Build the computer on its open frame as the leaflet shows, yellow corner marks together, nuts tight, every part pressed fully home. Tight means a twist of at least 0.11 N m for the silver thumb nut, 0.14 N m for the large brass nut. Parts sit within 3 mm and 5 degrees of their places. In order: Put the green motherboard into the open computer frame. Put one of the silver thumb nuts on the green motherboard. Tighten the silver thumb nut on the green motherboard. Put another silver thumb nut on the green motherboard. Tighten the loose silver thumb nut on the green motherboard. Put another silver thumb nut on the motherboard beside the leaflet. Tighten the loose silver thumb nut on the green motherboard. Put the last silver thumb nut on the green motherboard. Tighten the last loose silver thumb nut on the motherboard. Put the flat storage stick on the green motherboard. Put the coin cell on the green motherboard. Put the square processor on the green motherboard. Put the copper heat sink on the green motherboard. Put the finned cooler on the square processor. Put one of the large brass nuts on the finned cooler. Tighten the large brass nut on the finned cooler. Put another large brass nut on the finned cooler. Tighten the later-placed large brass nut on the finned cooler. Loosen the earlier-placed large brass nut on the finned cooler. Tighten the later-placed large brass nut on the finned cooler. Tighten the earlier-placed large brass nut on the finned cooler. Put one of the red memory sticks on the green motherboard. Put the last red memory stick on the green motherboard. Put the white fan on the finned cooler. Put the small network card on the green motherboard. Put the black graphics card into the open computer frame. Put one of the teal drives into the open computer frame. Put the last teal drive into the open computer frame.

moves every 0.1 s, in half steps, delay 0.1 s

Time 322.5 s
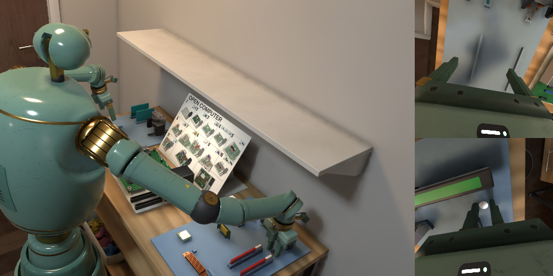C532 R585737459497600498558500418020e518667434 L411713620521596516564499423110e326666602

R500498500500500500495
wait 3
R499500498500500500495
hold
hold
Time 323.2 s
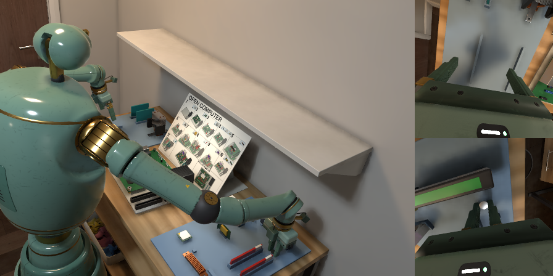C532 R585737459497600498558500418019e518667434 L411713620521597516564499423110e326666602

R498498501
hold
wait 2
R500492500
R500484500
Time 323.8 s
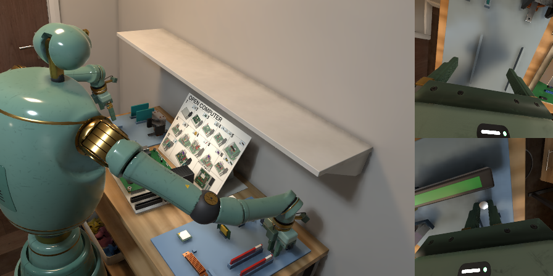C532 R585737459497600498558500418019e518667434 L411713620521596516564499423110e326666602

R500476500
R500468500
R499464498
R499464498
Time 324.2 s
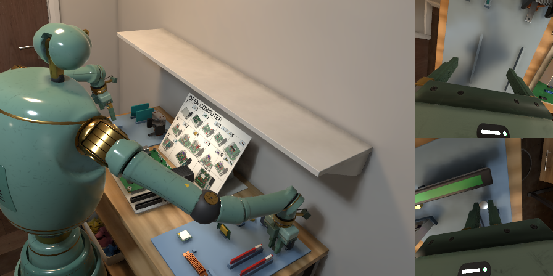C532 R585732459497600498558500418019e519665432 L411713620521597516564499423110e326666602

R499472498
R499482498
R499492498
hold
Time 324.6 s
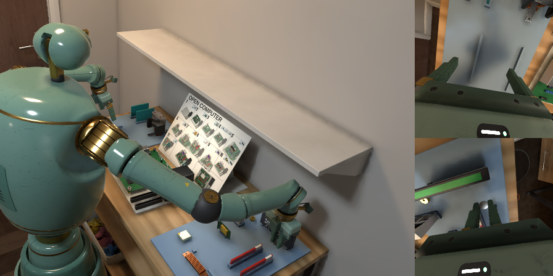C532 R585726459497600498558500418019e519663430 L411713620521596516564499423110e326666602

hold
hold
hold
R487490505
R474478510
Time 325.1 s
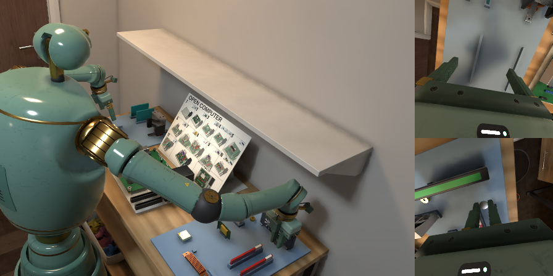C532 R584725459497600498558500418019e519663430 L411713620521597516564499423110e326666602

R460464514
R449454518
R444450520
R438454523
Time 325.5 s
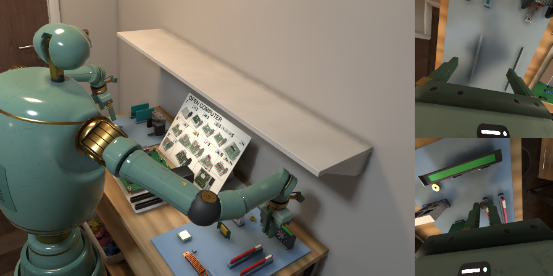C532 R575717462498600498558499418019e517657422 L411713620521597516564499423110e326666602

R426470530
R416488538
R409496541
R407496541
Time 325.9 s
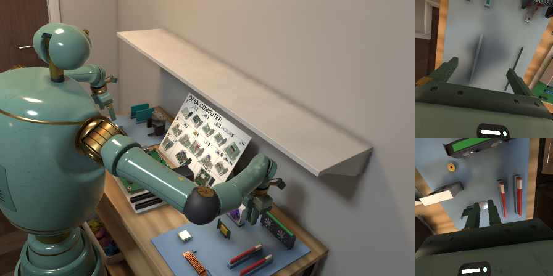C532 R559712470498600498558499418019e514649414 L411713620521597516564499423110e326666602

R407494543
R410496544
R411496542
R412494539
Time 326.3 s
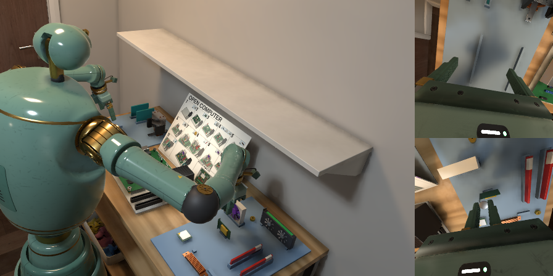C532 R539711479498600498558500418019e513646413 L411713620521597516564499423110e326666602

R413494541501502502500
R412494544
R410494544
R410496544
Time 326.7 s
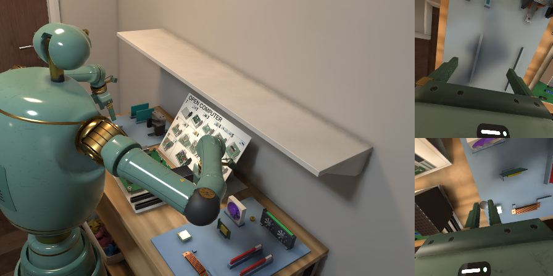C532 R520710488497600498557500418019e515651416 L411713620521597516564499423110e326666602

R407498543
R407498541
R409496541
R409496543
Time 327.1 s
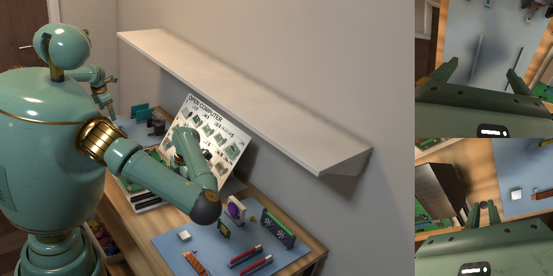C532 R499709497497600498557500418019e518662427 L411713620521597516564499423110e326666602

R413496541
R416498542e507532598
R423506546
R432514546
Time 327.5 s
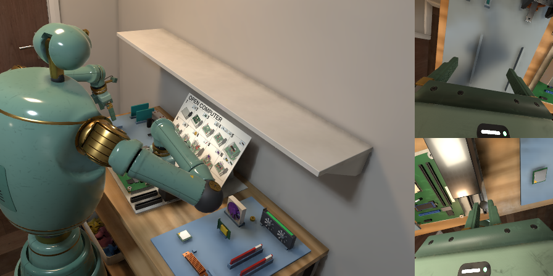C532 R481709506497600498557500418019e520669447 L411713620521597516564499423110e326666602

R439516546
R439516548
R438514550
R438514550e480500585
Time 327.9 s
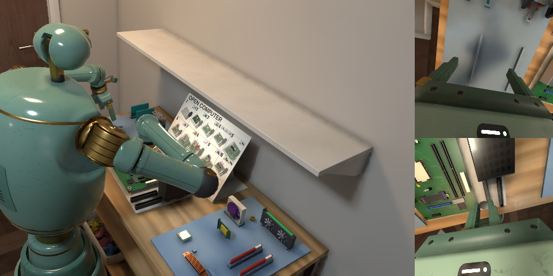C532 R467713517497600498557500418019e518674467 L411713620521597516564499423110e326666602

R440514550
R442518549
R454532536
R470546523
